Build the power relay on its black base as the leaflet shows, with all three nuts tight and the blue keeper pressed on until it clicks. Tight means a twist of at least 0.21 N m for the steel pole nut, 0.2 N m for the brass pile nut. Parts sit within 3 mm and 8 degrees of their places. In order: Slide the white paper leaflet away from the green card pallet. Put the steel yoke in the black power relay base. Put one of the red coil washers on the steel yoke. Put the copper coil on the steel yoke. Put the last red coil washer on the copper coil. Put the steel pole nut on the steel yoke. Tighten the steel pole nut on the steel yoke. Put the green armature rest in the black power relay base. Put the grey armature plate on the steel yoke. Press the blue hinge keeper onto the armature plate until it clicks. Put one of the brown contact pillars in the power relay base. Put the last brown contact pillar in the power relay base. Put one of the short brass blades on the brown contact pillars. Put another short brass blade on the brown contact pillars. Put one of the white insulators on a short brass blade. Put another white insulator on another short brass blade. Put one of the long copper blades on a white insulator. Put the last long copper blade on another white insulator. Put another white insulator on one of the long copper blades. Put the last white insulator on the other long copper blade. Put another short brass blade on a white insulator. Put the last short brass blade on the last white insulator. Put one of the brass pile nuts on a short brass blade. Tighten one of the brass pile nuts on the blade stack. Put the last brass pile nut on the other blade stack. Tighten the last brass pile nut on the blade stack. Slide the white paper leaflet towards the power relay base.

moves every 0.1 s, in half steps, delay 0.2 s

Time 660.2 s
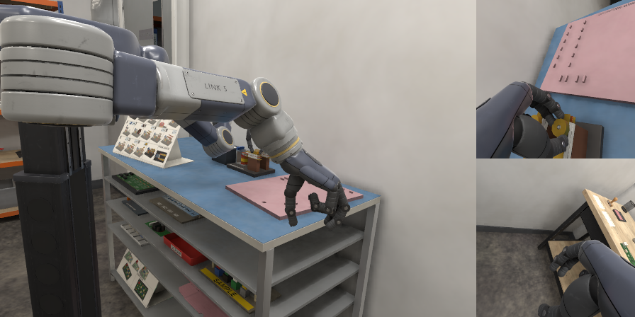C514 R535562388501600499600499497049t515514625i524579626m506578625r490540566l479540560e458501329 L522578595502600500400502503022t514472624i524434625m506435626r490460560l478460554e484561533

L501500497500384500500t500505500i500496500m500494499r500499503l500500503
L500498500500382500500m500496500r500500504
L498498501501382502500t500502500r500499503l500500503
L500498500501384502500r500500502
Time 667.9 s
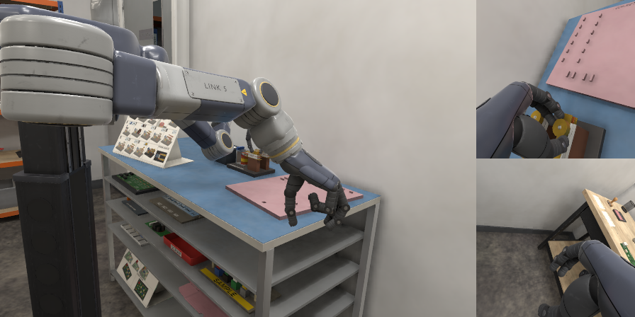C514 R535562388501600499600499497049t515514625i524579626m506578625r490540566l479540560e458501329 L522577595502600500401501486024t515473624i524433626m506434626r490457556l478458551e484564527

L501500497500384500500r500502507l501502506
L500500500500384500500r500500504l500501504
L500500500501388502500r500500504l500500503
L502498499504424502500r500500502l500500502e525480476
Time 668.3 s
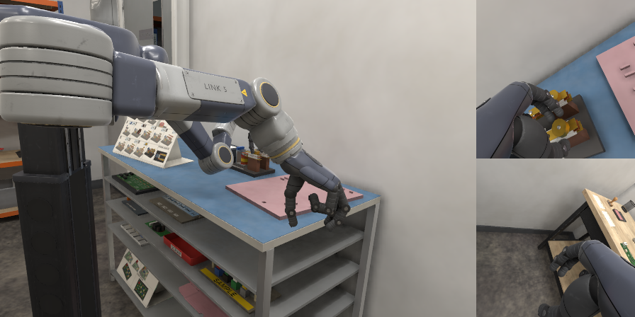C514 R536562388501600500600499497049t515514625i524579626m506578625r490540566l479540560e458501329 L522577594501600500449501414033t515477624i524429626m506428625r490459561l478460555e484568512

L500498500504470502500r500500502
hold
L497500499498500501500r500500502l501500501
Lr500501501
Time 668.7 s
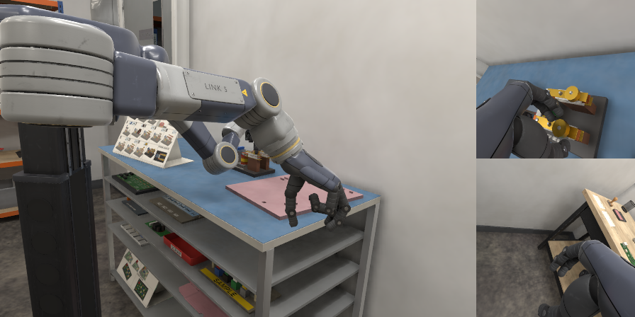C514 R536562388501600500600499497049t515514625i524579626m506578625r490540566l479540560e458501329 L523577595500600502492502400034t515477624i524429626m506428625r490459564l478460558e487566509

Lt500499501i500503500m500503500r500501501l501501501
L500500500500504500500t500496501i500506500m500505500
L500498500500508500500t500496500m500505500
L497498499500514500500t500494500i500506500m500505500
